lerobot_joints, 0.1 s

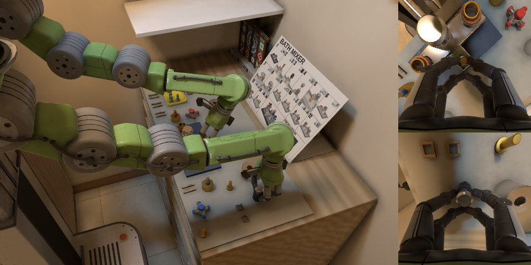R joints 2 46 3 38 147 105 55, 658 -217 38, 0 1 -100, 0 100 1, 24, tips 18 -20 146, 18 20 146, -18 5 142, -18 -6 142. L joints -22 40 27 17 38 -129 -67, 559 43 81, -25 24 -94, 70 71 0, 8, tips 19 10 146, 18 -14 146, -18 -4 146, -18 6 146. Torso joints 838. Base. Camera 280 -682 896, 22 66 -72, 95 -32 0
{"right_j1.pos": 2.0, "right_j2.pos": 46.1, "right_j3.pos": 3.0, "right_j4.pos": 37.6, "right_j5.pos": 147.3, "right_j6.pos": 104.7, "right_j7.pos": 55.0, "right_grip.pos": 19, "right_thumb_x.pos": 18.3, "right_thumb_y.pos": -19.9, "right_thumb_z.pos": 146.0, "right_index_x.pos": 18.4, "right_index_y.pos": 20.0, "right_index_z.pos": 146.3, "right_middle_x.pos": -18.4, "right_middle_y.pos": 5.5, "right_middle_z.pos": 141.8, "right_ring_x.pos": -18.4, "right_ring_y.pos": -5.8, "right_ring_z.pos": 141.6, "left_j1.pos": -21.8, "left_j2.pos": 40.2, "left_j3.pos": 27.4, "left_j4.pos": 16.9, "left_j5.pos": 38.5, "left_j6.pos": -129.0, "left_j7.pos": -66.8, "left_grip.pos": 6, "left_thumb_x.pos": 18.5, "left_thumb_y.pos": 9.8, "left_thumb_z.pos": 145.9, "left_index_x.pos": 18.4, "left_index_y.pos": -14.2, "left_index_z.pos": 145.8, "left_middle_x.pos": -18.4, "left_middle_y.pos": -4.1, "left_middle_z.pos": 146.0, "left_ring_x.pos": -18.4, "left_ring_y.pos": 6.4, "left_ring_z.pos": 145.9, "t1.pos": 838.4, "forward.pos": 0.0, "left.pos": 0.0, "turn_left.pos": 0.0}

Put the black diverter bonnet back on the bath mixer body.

{"right_j1.pos": 2.0, "right_j2.pos": 46.1, "right_j3.pos": 2.9, "right_j4.pos": 37.5, "right_j5.pos": 147.3, "right_j6.pos": 104.5, "right_j7.pos": 55.1, "right_grip.pos": 7, "right_thumb_x.pos": 18.2, "right_thumb_y.pos": -2.9, "right_thumb_z.pos": 139.1, "right_index_x.pos": 18.4, "right_index_y.pos": -5.2, "right_index_z.pos": 135.9, "right_middle_x.pos": -18.4, "right_middle_y.pos": -3.7, "right_middle_z.pos": 137.1, "right_ring_x.pos": -18.4, "right_ring_y.pos": 3.5, "right_ring_z.pos": 137.1, "left_j1.pos": -21.8, "left_j2.pos": 40.2, "left_j3.pos": 26.7, "left_j4.pos": 17.3, "left_j5.pos": 38.0, "left_j6.pos": -128.3, "left_j7.pos": -67.3, "left_grip.pos": 0, "left_thumb_x.pos": 18.6, "left_thumb_y.pos": -2.5, "left_thumb_z.pos": 139.7, "left_index_x.pos": 18.4, "left_index_y.pos": 4.3, "left_index_z.pos": 137.4, "left_middle_x.pos": -18.4, "left_middle_y.pos": 15.2, "left_middle_z.pos": 135.4, "left_ring_x.pos": -18.4, "left_ring_y.pos": -11.9, "left_ring_z.pos": 136.2, "t1.pos": 838.3, "forward.pos": 0.0, "left.pos": 0.1, "turn_left.pos": 0.0}
